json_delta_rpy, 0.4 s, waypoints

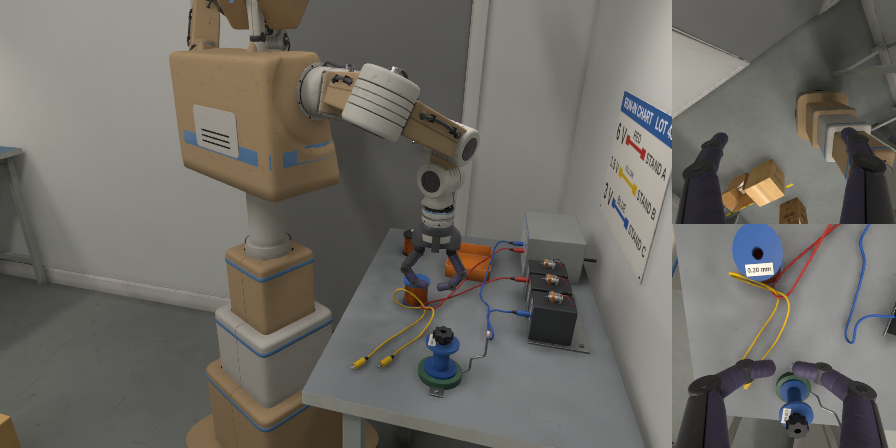R 41 -513 107, -1 0 -100, 56 -83 0, 16, tips 0 -17 130, 0 16 130. L 343 378 322, 0 0 -100, 0 -100 0, 126, tips 0 75 146, 0 -74 147. Base. Camera -666 -996 604, 63 68 -39, 73 -68 -1

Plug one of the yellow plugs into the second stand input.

{"right": {"position": {"x": -0.5, "y": 0.2, "z": 0.2}, "rotation": {"roll": 0.1, "pitch": 0.0, "yaw": 0.0}, "thumb": {"thumb_x": 0.0, "thumb_y": 0.7, "thumb_z": -0.2}, "index": {"index_x": 0.0, "index_y": -0.5, "index_z": 0.3}}, "left": {"position": {"x": -0.9, "y": 0.4, "z": 0.2}, "rotation": {"roll": 0.0, "pitch": -0.1, "yaw": 0.0}}, "base": {"forward": 17.4, "left": 30.0, "turn_left": -5.7}}
